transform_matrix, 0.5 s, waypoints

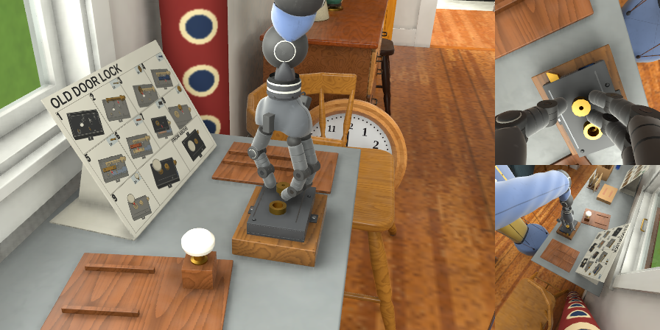R 662 -132 89, 0 1 -100, -73 68 1, 29, tips 0 -26 177, 15 26 178, -15 25 178. Base. Camera 760 706 580, -4 -88 -47, -100 4 0
matrix: -0.681 -0.733 -0.003 0.662 -0.732 0.681 0.014 -0.132 -0.008 0.011 -1.000 0.089; gripper: 0.029; thumb: 0.000 -0.026 0.177; index: 0.015 0.026 0.178; middle: -0.015 0.025 0.178
base: 0.000 0.000 0.000

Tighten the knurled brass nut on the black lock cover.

matrix: 0.211 -0.977 -0.006 0.663 -0.977 -0.211 0.009 -0.128 -0.010 0.004 -1.000 0.089; thumb: 0.000 -0.027 0.177; index: 0.015 0.025 0.178; middle: -0.015 0.024 0.178
